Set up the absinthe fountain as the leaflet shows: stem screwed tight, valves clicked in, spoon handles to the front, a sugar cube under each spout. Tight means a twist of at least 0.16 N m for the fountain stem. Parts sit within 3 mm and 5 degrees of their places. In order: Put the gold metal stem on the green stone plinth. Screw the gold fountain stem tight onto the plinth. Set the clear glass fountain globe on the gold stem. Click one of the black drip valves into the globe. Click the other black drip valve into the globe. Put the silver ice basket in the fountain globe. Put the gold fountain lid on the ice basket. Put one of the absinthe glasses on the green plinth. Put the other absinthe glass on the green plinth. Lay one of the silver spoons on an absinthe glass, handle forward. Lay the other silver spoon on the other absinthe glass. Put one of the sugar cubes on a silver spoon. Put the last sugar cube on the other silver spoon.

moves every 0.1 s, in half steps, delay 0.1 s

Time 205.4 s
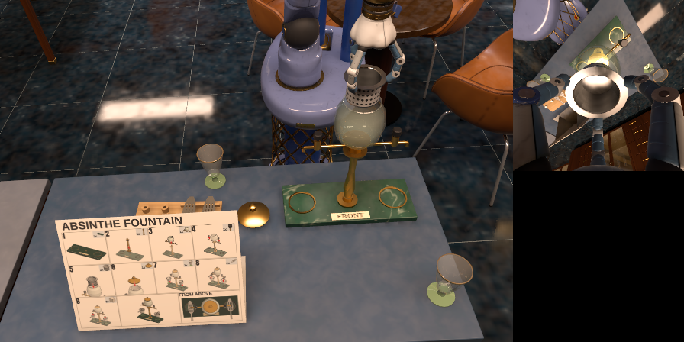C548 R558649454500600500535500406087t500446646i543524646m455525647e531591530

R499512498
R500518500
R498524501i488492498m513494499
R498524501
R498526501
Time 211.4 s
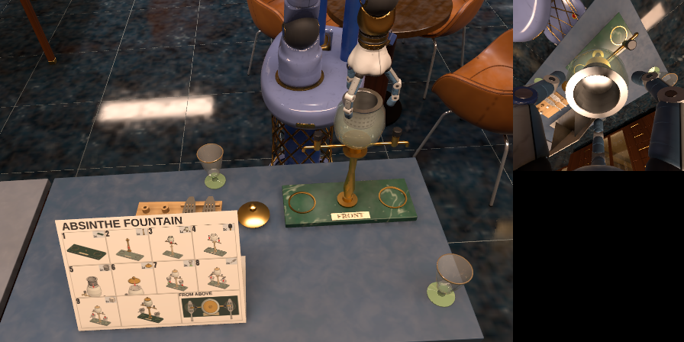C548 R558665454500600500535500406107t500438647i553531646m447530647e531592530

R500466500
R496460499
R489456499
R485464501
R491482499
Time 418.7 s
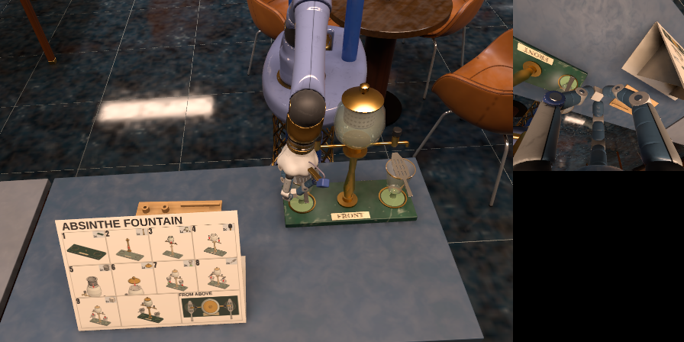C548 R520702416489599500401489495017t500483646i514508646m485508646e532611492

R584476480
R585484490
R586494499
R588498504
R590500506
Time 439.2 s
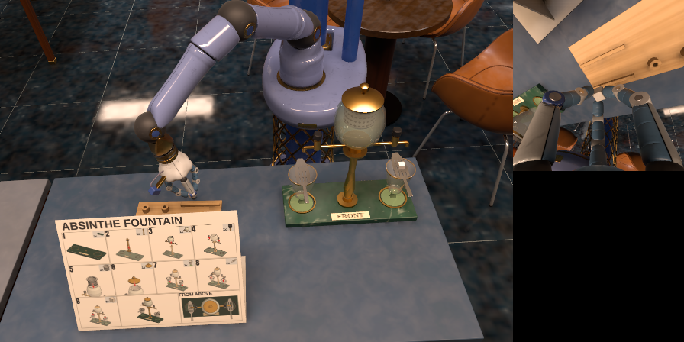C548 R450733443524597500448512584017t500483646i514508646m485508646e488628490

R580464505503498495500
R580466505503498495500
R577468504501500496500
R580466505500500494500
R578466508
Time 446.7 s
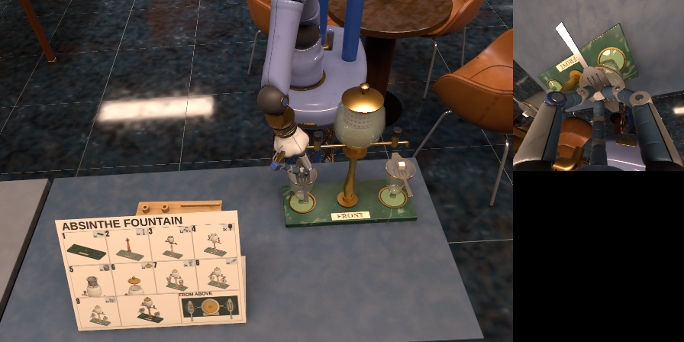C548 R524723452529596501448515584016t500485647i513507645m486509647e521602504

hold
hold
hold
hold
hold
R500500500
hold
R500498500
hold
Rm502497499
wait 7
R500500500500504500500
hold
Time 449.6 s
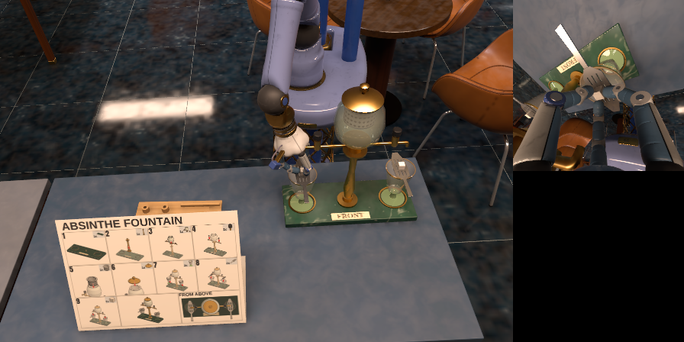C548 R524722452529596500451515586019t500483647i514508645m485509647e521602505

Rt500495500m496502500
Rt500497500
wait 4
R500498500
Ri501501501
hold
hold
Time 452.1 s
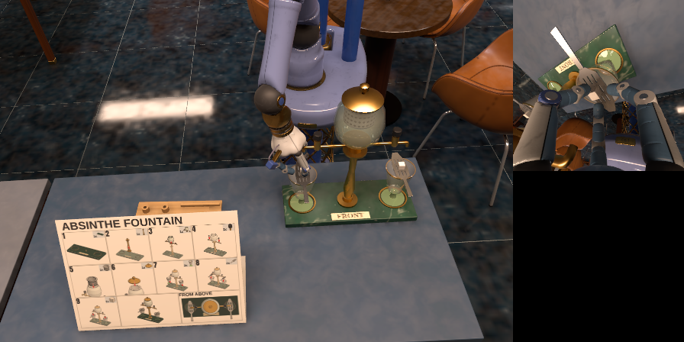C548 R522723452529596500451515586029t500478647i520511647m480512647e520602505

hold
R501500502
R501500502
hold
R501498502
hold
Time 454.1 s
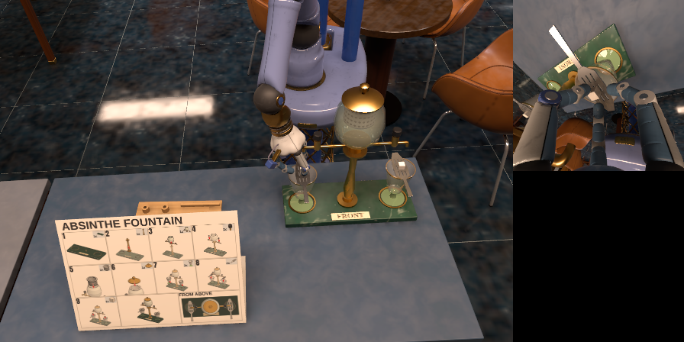C548 R521722453529596500451515586029t500478647i520511647m480512647e520602505

R484480495
R473482494
R463486496
R453490497
R442492496t500497500i502501500m498501500
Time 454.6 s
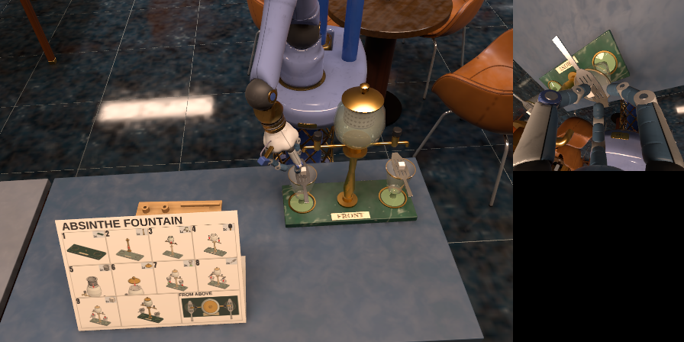C548 R514718451529596500451515586029t500478647i520512647m480512647e518601506

R432492497501500502500t500492500i507504500m493504500
R423490498501500504500t500487500i511506500m489506500
R421490497501500508500t500484500i515508500m486508500
R418490496499500511500t500483500i516509500m484509500
R420490495499500511500t500482500i516510500m484509500
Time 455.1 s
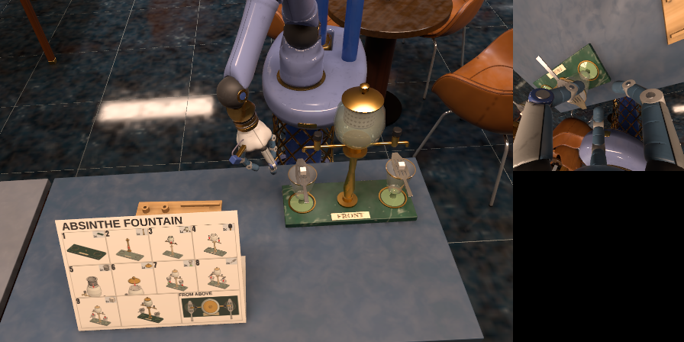C548 R495715451525597500450513586058t500462647i532518647m468518647e512603504

R421490497499498511500
R422492499499498511500
R424492500501500510500
R430494498501500510500
R438494497499498511500m499501500
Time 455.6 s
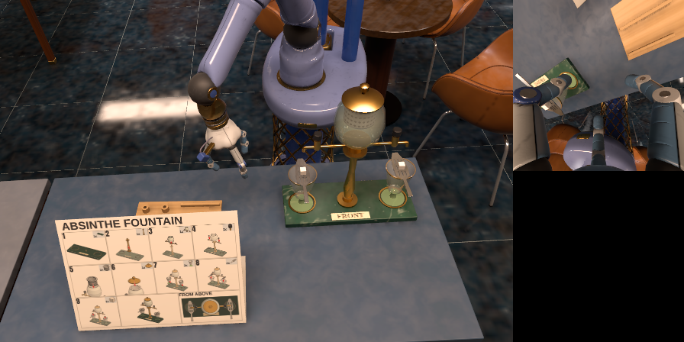C548 R476713450518598501449509585088t500447647i545526647m455526647e508606502

R445496499499498509500
R451494499501500508500
R460496499500500506500
R468496500499500504500
R477494501499500504500
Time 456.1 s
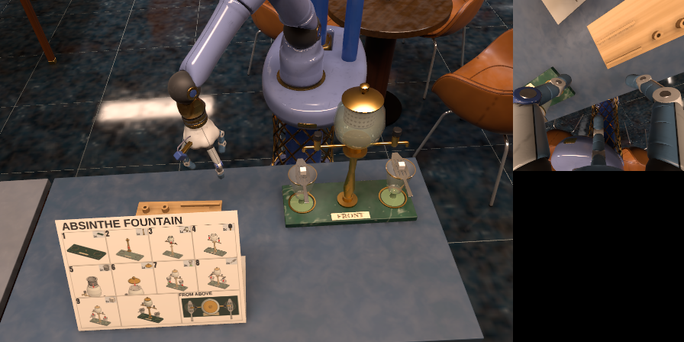C548 R461712450511599501447505585089t500447647i545527647m455526647e503609500

R485496499
R493498498
hold
hold
hold
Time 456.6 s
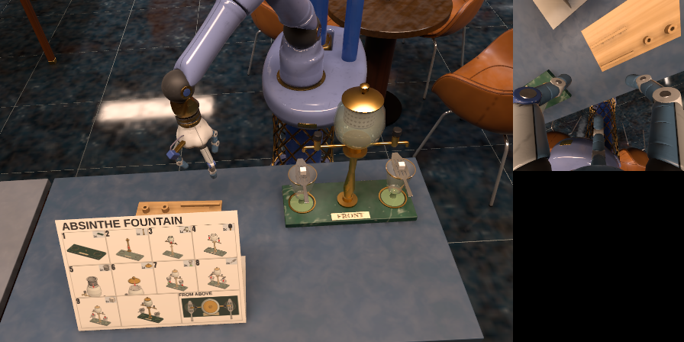C548 R458711449509600501447504585089t500447647i545527647m455526647e503609500

hold
hold
hold
hold
hold
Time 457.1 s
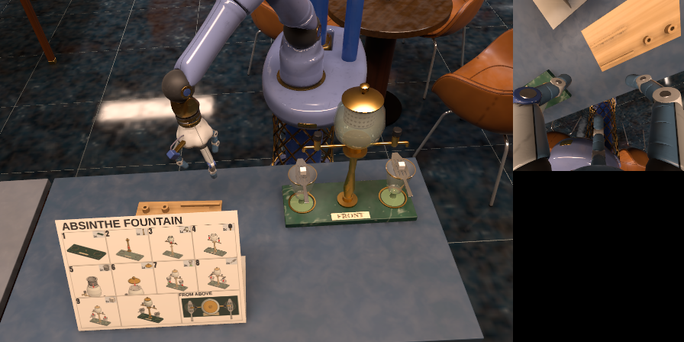C548 R458711449509600501447504585089t500447647i545527647m455526647e503609500

hold
hold
hold
hold
hold
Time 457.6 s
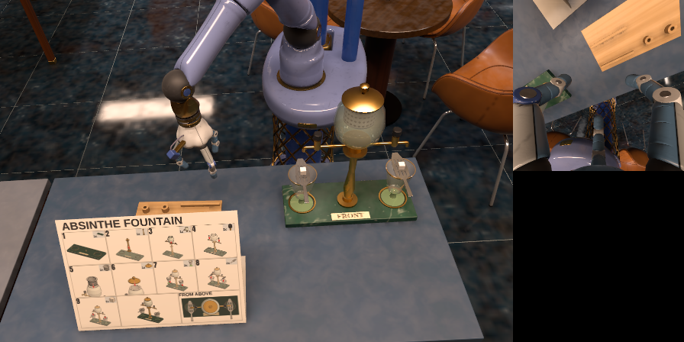C548 R458711449509600501447504585089t500447647i545527647m455526647e503609500

done
